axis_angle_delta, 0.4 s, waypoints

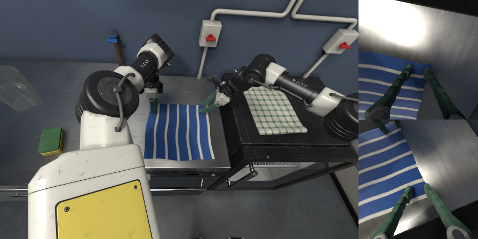R 750 70 860, 11 43 -90, 97 -26 0, 34. L 750 321 857, 1 0 -100, 100 0 1, 35. Camera 258 252 1498, 54 -7 -84, -2 -100 7

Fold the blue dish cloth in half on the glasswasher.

right position: -0.4 0.1 -0.2; rotation: -0.91 0.39 -0.12 0.3; gripper: 2.7
left position: -0.3 0.0 -0.2; rotation: 0.03 0.99 -0.12 0.4; gripper: 2.7
